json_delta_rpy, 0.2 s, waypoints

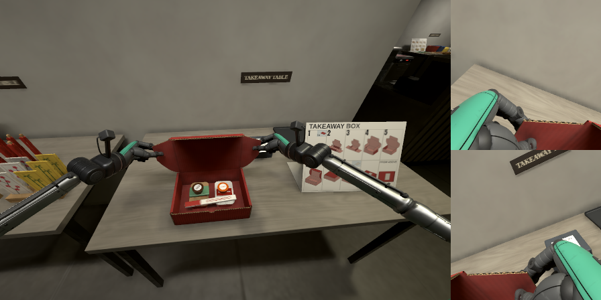R 598 -170 982, 31 81 -50, 94 -35 0, 0, tips 15 39 123, 23 50 125, 7 53 125, -10 40 64, -21 39 58. L 592 195 981, 33 -80 -50, -92 -39 1, 0, tips 15 -40 124, 23 -51 125, 9 -53 125, -10 -40 63, -21 -39 57. Base. Head -5 35. Camera 120 -8 1364, 77 -7 -63, -9 -100 1

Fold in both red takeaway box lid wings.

{"right": {"position": {"x": -0.1, "y": -0.7, "z": 0.1}, "rotation": {"roll": 0.0, "pitch": 0.0, "yaw": -0.1}, "thumb": {"thumb_x": 4.2, "thumb_y": 32.0, "thumb_z": -16.5}, "index": {"index_x": -4.0, "index_y": -17.0, "index_z": -8.0}, "middle": {"middle_x": -2.2, "middle_y": -17.4, "middle_z": -10.8}, "ring": {"ring_x": 0.0, "ring_y": 0.0, "ring_z": -3.0}, "little": {"little_x": 1.0, "little_y": 1.0, "little_z": -3.0}}, "left": {"position": {"x": 0.1, "y": 1.0, "z": 0.6}, "rotation": {"roll": 0.0, "pitch": 0.0, "yaw": 0.1}, "thumb": {"thumb_x": 5.0, "thumb_y": -31.2, "thumb_z": -17.2}, "index": {"index_x": -3.6, "index_y": 16.9, "index_z": -7.9}, "middle": {"middle_x": -4.5, "middle_y": 17.6, "middle_z": -9.8}, "ring": {"ring_x": 0.0, "ring_y": 0.0, "ring_z": -2.4}, "little": {"little_x": 1.0, "little_y": -1.0, "little_z": -3.0}}}
